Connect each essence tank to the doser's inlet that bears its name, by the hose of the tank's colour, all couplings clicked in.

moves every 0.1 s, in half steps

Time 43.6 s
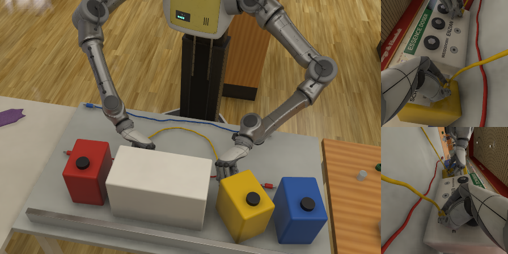C547 R468751434498574433596482477004t516534634i518561636m507549568r489547560e418661531 L541751418506572431583534543004t516464634i518437636m507451568r488453560e628697511

Rt504537483 L507500484t505463482
Rt504537483 L511498477t505462482
Rt504537484 L513498475t505462482
Rt504537484 L510500481t505462482
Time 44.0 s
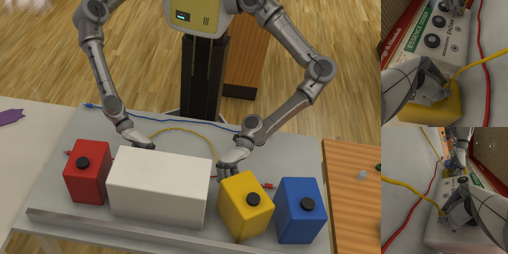C547 R468751434498574433596481477004t516534634i518561636m507549568r489547560e419661531 L541751416506573432583534544004t516464634i518437635m507451568r488453560e627697511

Rt504537484 L509500486t505462482
Rt504537484 L505500495t505462482
Rt504537484 L503500497t505462482e497494495
Rt504537484 L503500497t505463482e497494495
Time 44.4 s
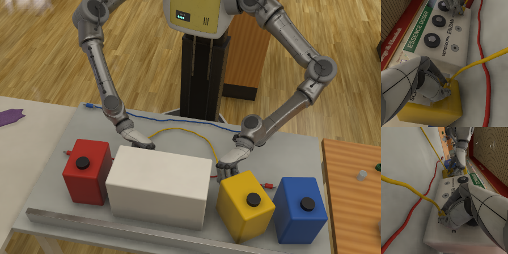C547 R468751434498574433596482477004t516534634i518561636m507549568r489547560e419661531 L542751416506573431583534544004t516464634i518437636m507451568r488453560e627697510

Rt504537483 Lt505463482e497498497
Rt504537483 Lt504463482
Rt504537483 Lt504463483
R496496493t504537483 L502500500t504463483
R496498501t504537483 L501500504t504463483
R497498505t504537483 L499500506t504463483
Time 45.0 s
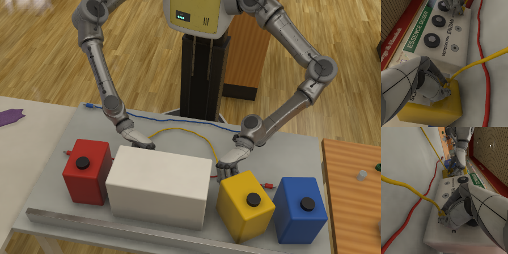C547 R468751434498574433596482477004t516534634i518561636m507549568r489547560e418661531 L542751417506572431583534544004t516464634i518437636m507451568r488453560e627696510

Rt505537484 Lt504463483
Rt505537484 Lt504463483
Rt505537483 Lt504463483
Rt505537483 Lt504463483
R499498504t505537483 L499498504t504463483
R498498509t505537484 L497498507t504463483
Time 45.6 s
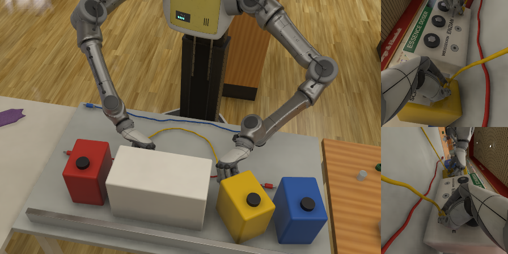C547 R468751434498574432596482477004t516534634i518561636m507549568r489547560e417661532 L541751417506572431583534544004t516464634i518437636m507451568r488453560e627696510

R498498511t505537484 L498498509t504463483
Rt505537484 Lt504463483
Rt505537483 Lt504463483
Rt504537483 Lt504463483
Rt504537483 Lt504463483
